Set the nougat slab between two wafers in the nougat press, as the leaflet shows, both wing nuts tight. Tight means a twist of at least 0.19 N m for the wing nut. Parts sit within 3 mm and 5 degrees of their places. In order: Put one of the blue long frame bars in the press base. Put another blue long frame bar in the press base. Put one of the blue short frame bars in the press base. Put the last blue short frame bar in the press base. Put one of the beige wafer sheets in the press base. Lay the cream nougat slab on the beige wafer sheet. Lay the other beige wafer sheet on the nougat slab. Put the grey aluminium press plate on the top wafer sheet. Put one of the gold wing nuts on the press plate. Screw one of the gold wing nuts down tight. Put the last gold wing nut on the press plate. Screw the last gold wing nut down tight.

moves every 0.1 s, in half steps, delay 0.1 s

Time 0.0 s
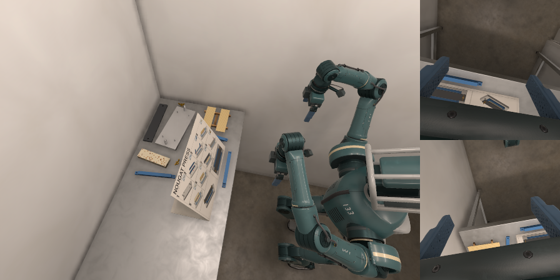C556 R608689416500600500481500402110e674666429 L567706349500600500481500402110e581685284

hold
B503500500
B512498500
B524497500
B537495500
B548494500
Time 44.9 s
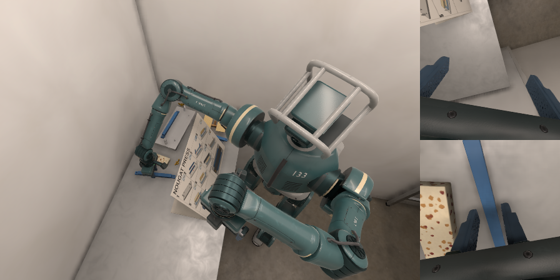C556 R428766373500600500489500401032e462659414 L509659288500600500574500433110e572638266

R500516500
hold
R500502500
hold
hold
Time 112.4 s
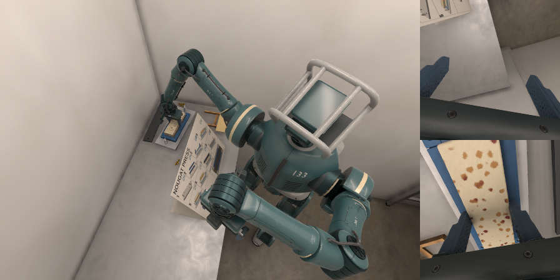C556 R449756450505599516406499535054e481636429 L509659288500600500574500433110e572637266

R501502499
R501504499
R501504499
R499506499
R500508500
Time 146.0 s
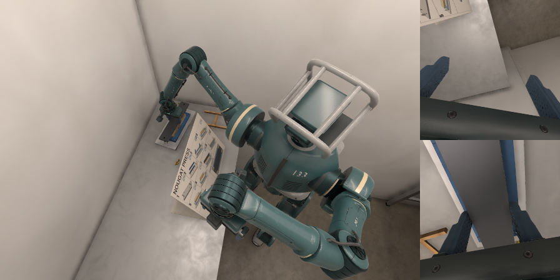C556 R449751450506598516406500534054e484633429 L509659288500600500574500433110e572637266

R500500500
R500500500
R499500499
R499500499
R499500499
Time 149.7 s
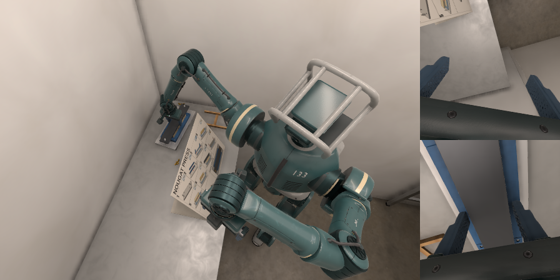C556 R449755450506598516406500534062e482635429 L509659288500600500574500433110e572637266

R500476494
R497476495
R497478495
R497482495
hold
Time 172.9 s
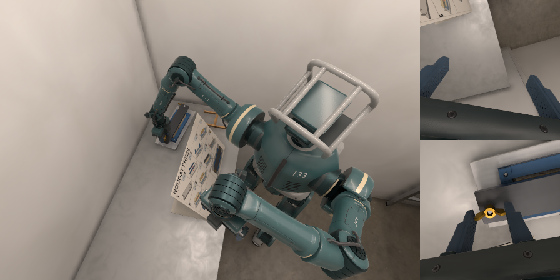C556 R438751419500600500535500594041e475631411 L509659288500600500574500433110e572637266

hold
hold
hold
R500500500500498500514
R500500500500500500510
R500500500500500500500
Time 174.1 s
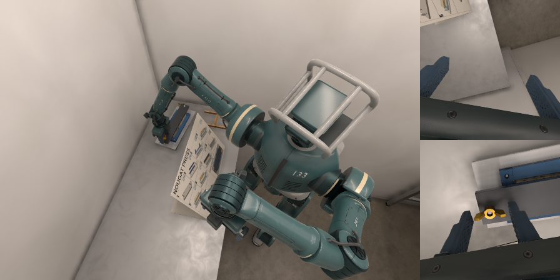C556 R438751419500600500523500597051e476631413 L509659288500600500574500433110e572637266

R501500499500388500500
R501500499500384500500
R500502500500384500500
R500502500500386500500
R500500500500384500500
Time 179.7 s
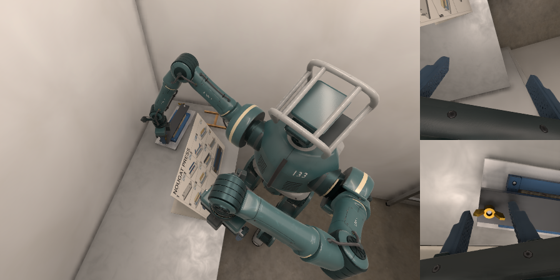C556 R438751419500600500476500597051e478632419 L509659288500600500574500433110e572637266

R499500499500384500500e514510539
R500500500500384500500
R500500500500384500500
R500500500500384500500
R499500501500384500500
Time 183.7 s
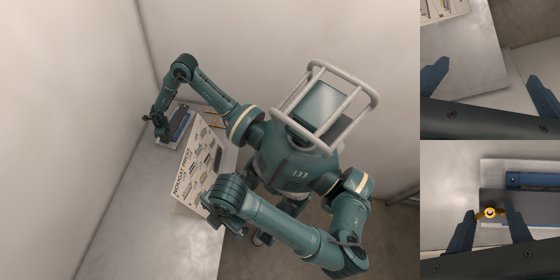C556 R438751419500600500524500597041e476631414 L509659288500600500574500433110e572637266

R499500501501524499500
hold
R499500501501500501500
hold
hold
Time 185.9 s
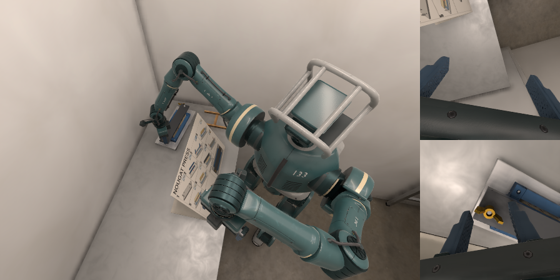C556 R438751419500600500447500585051e479634424 L509659288500600500574500433110e572637266

R500500500500384500500
R500500500500384500500
R500500500500384500500
R500500500501384501500e513516530
R500500500501382501500
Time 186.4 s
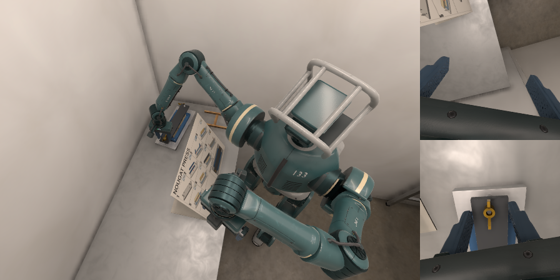C556 R438751419500600500400500497051e483639435 L509659288500600500574500433110e572637266

R501500501501384499500
R500500500501384499500
R499498499500386500500
R500500500500412500500
R500500500500446500500
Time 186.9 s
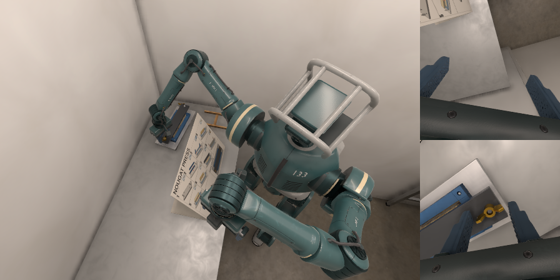C556 R438751419499600500451500413051e487644442 L509659288500600500574500433110e572637266

R501500501500476500500
R500500500500492500500
hold
R500500500500500500493
R500500500
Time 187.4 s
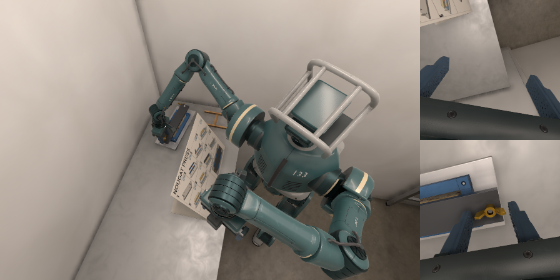C556 R438751419500600500466500406051e487644442 L509659288500600500574500433110e572637266

hold
R500500500500500500493
hold
hold
R500500500500502500500
R500500500500510500493
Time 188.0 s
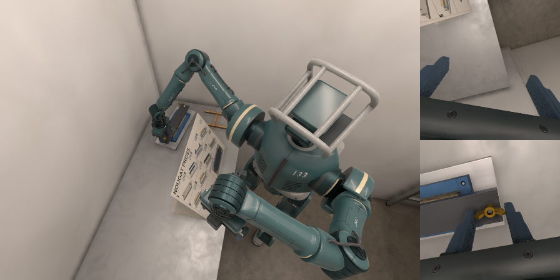C556 R438751419500600500466500406041e487644442 L509659288500600500574500433110e572637266

R499502501500522500504
R499502501500556500500
R500502500500592500500
R500502500500612500500e487478470
R500502500500616500500
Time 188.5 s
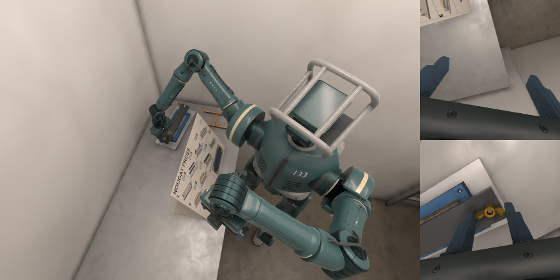C556 R438751419500600500426500433041e485641438 L509659288500600500574500433110e572637266

R500502500500616500500
R500502500500616500500
R500502500500616500500
R500502500500616500500
R500502500500616500500e480480456
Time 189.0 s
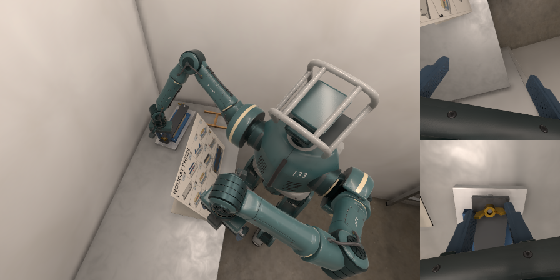C556 R438751419500600500405500530041e482636430 L509659288500600500574500433110e572637266

R500502500500618500500
R497502500500616500500
R497502500500616500500
R497502500500616500500
R497502500501614501500
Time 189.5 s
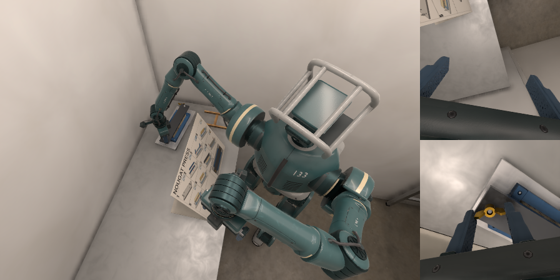C556 R438751419500600500488500599041e477632419 L509659288500600500574500433110e572637266

R497502500501590501500
R499502501500554500500
R499502501500524500500
hold
hold
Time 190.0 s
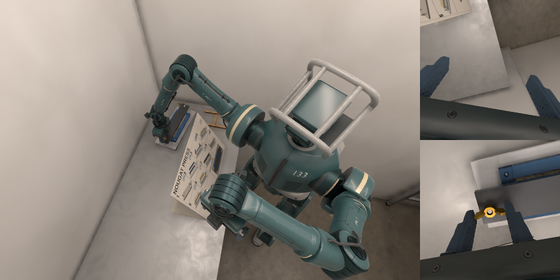C556 R438751419500600500534500594041e476631414 L509659288500600500574500433110e572637266

R499502501500498500514
R499502501500498500510
hold
hold
hold
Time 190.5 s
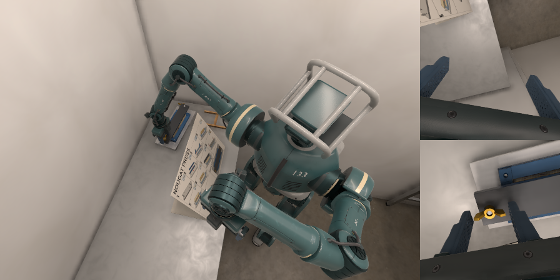C556 R438752419500600500534500594051e476632414 L509659288500600500574500433110e572637266

R500500500500490500500
R499500501500476500500
R499500501500444500500
R500498500500410500500
R501498499500390500500e513506533
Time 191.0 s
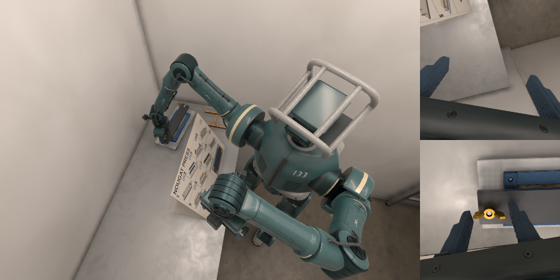C556 R438751419500600500496500600051e477632418 L509659288500600500574500433110e572637266

R500500500500384500500
R500502500501384499500
R499502501500384500500
R500500500500382500500
R501500501500382500500
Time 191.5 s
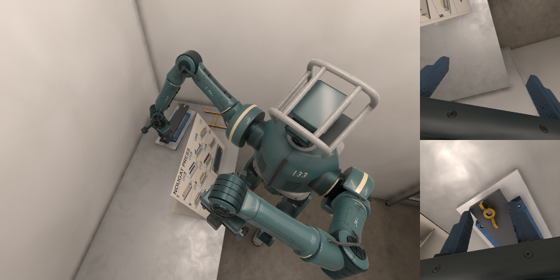C556 R438751419500600500411500546051e481636429 L509659288500600500574500433110e572637266

R500500500500386500500
R500502500500384500500
R500500500500384500500
R500500500500382500500
R500498500500382500500
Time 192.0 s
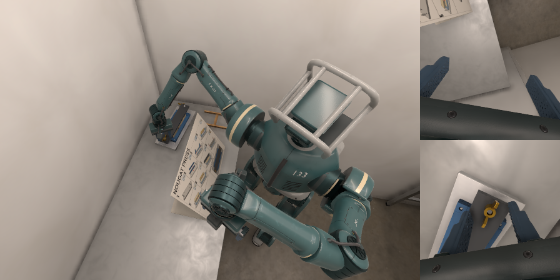C556 R438751419500600500415500447051e485641439 L509659288500600500574500433110e572637266

R500500500500386500500e510516519
R500500500500412500500
R500500500501444499500
R500500500500476500500
R500500500500492500500
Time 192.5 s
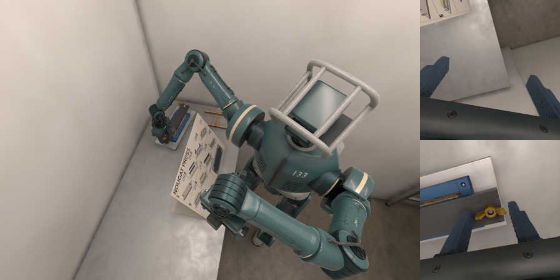C556 R438751419500600500466500406051e487644442 L509659288500600500574500433110e572637266

hold
R500500500500500500493
hold
hold
R500500500500502500493
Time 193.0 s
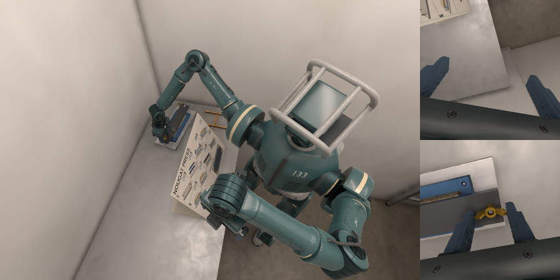C556 R438751419500600500466500406042e487644442 L509659288500600500574500433110e572637266

hold
hold
R501500501500500500493
R501500501500508500500
R501500501500522500500
R501500501500556500500
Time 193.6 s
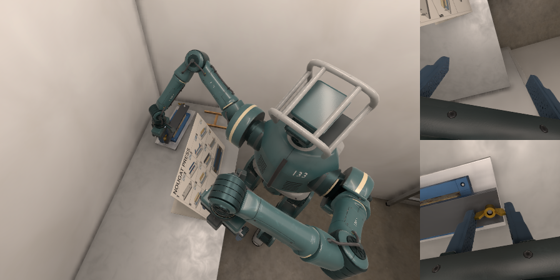C556 R438751419500600500460500408041e487644442 L509659288500600500574500433110e572637266

R501500501500592500500
R501500501500612500500
R501500501500618500500
R501500501500618500500
R500500503500618500500
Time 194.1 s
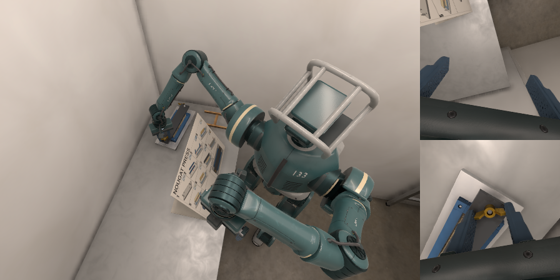C556 R438751419500600500403500477041e484640436 L509659288500600500574500433110e572637266

R500500503500618500500e483476458
R500500503500616500500
R500500503501618499500
R499500501501618499500
R499500501500618500500
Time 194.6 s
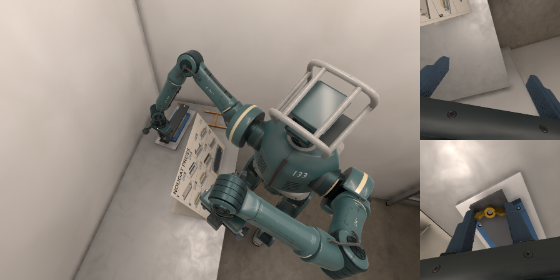C556 R438752419500600500432500574041e480635426 L509659288500600500574500433110e572637266

R497500503500618500500
R499498504500616500500
R499498504500616500500
R499498504501588501500
R499498504503554500500
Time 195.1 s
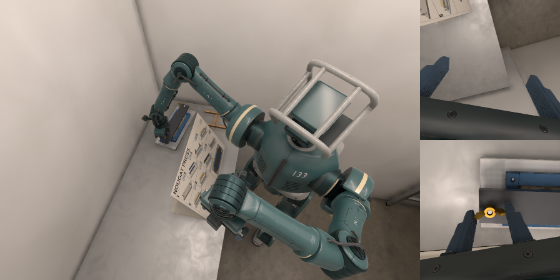C556 R438752419500600500523500597041e477632416 L509659288500600500574500433110e572637266

R499498504503526500500
hold
hold
R500500500500500500500
hold
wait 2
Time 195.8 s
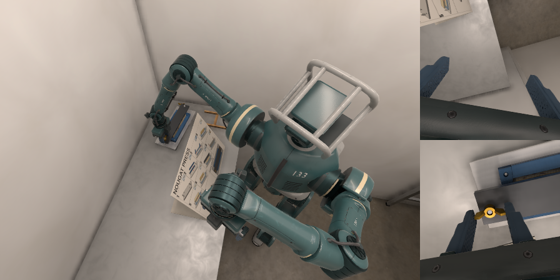C556 R438752419500600500534500594041e476632414 L509659288500600500574500433110e572637266

R501500501500500500515
R500500500500500500510
R500500500
hold
hold
R499500501500492500500
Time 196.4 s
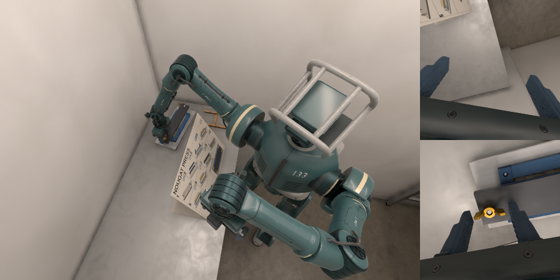C556 R438752419500600500534500594051e476632414 L509659288500600500574500433110e572637266

R499500501500480500500
R499500501500452500500
R499500501500416500500
R500500500500392500500
R500500500500384500500
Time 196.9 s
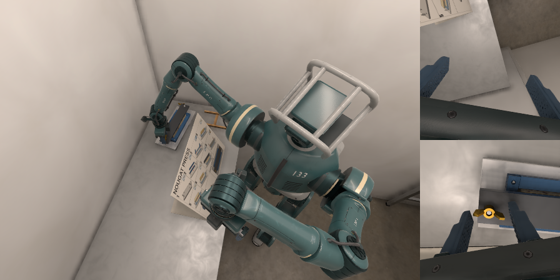C556 R438752419500600500481500598051e478633420 L509659288500600500574500433110e572637266

R500500500500382500500
R500500500500382500500
R500500500500384500500
R501500499500386500500
R500500500500386500500
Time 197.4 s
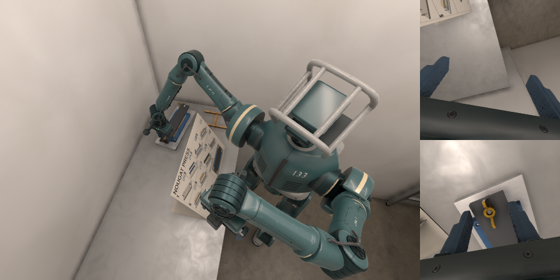C556 R438751419500600500405500532051e483637432 L509659288500600500574500433110e572637266

R501500501500384500500e513516530
R500500500500384500500
R501500499500384500500
R499500499500382500500
R500500500500384500500
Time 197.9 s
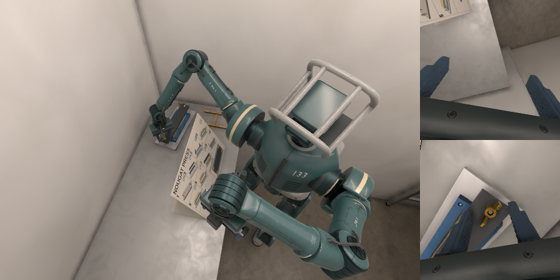C556 R438751419500600500425500434051e486642440 L509659288500600500574500433110e572637266

R500500500500406500500
R500500500500440500500
R499500499500470500500
R500500500500488500500
hold
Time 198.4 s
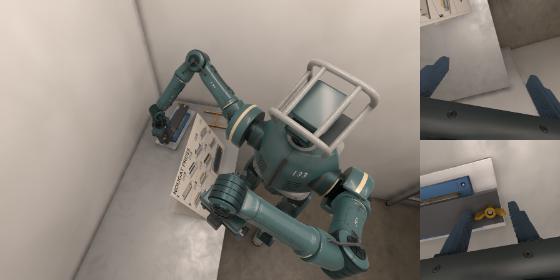C556 R438751419500600500466500406051e487645443 L509659288500600500574500433110e572637266

R500500500500500500493
hold
hold
R500500500500500500493
hold
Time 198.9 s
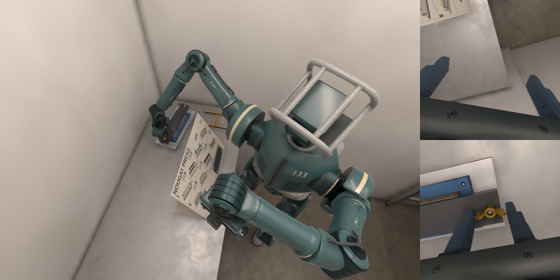C556 R438751419500600500466500406041e487645443 L509659288500600500574500433110e572637266

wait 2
R500500500500508500493
R500500503500520500504
R501500501500550500500
R501500501500584500500
R501502501500608500500
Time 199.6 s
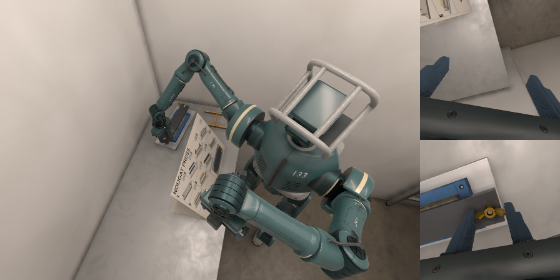C556 R438751419500600500437499422041e487644441 L509659288500600500574500433110e572637266

R500502503500618500500
R500502503500616500500e484478467
R500500503500616500500
R500500503501616499500
R500500503501616499500
